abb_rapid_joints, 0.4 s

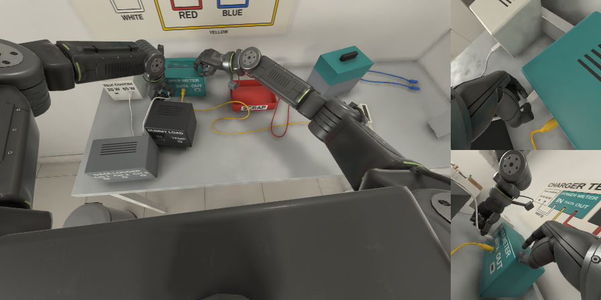R joints 54 21 -59 66 109 -29 -60, 646 20 112, 30 53 -79, 39 69 61, 0, tips 13 33 101, 13 53 105, 6 37 62, -8 34 56, -18 33 50. L joints 91 22 -122 68 92 -61 135, 614 148 34, 9 -50 -86, -12 -87 49, 3, tips 12 -27 92, 15 -48 92, 6 -37 61, -8 -34 54, -18 -33 49. Torso joints 730. Base. Head -7 64. Camera 109 -8 559, 43 -5 -90, -12 -99 0
T_ROB_R: MoveAbsJ [54.2,21.1,-58.8,66.4,109.4,-29.0,-59.7], vmax, fine, tool0;
T_ROB_R: g_MoveTo 0.0;
T_ROB_R: Set_thumb [13.1,32.8,101.0];
T_ROB_R: Set_index [12.8,52.9,105.1];
T_ROB_R: Set_middle [5.7,37.0,62.0];
T_ROB_R: Set_ring [-8.3,33.8,55.7];
T_ROB_R: Set_little [-18.2,32.8,50.5];
T_ROB_L: MoveAbsJ [91.5,22.4,-121.9,68.1,92.0,-61.2,134.7], vmax, fine, tool0;
T_ROB_L: g_MoveTo 3.2;
T_ROB_L: Set_thumb [11.7,-26.6,91.6];
T_ROB_L: Set_index [15.4,-48.2,92.4];
T_ROB_L: Set_middle [5.6,-36.6,60.7];
T_ROB_L: Set_ring [-8.1,-34.1,54.1];
T_ROB_L: Set_little [-17.8,-33.3,48.6];
Set_torso [729.9];
Set_base [0.0,0.0,0.0];
Set_head [-6.9,64.2];

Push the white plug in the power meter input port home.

T_ROB_R: MoveAbsJ [53.0,19.6,-57.8,63.8,110.4,-29.7,-63.0], vmax, fine, tool0;
T_ROB_R: g_MoveTo 38.2;
T_ROB_R: Set_thumb [10.0,-5.4,103.7];
T_ROB_R: Set_index [12.6,53.3,105.2];
T_ROB_R: Set_ring [-8.3,33.8,55.6];
T_ROB_R: Set_little [-18.1,32.8,50.6];
T_ROB_L: MoveAbsJ [91.4,21.7,-122.0,67.1,91.9,-61.8,134.5], vmax, fine, tool0;
T_ROB_L: g_MoveTo 0.0;
T_ROB_L: Set_thumb [14.7,-31.6,90.6];
T_ROB_L: Set_index [16.4,-44.3,91.5];
T_ROB_L: Set_middle [5.6,-36.6,62.7];
T_ROB_L: Set_ring [-8.2,-34.1,55.1];
T_ROB_L: Set_little [-17.8,-33.3,49.6];
Set_torso [728.8];
Set_base [0.0,0.1,0.0];
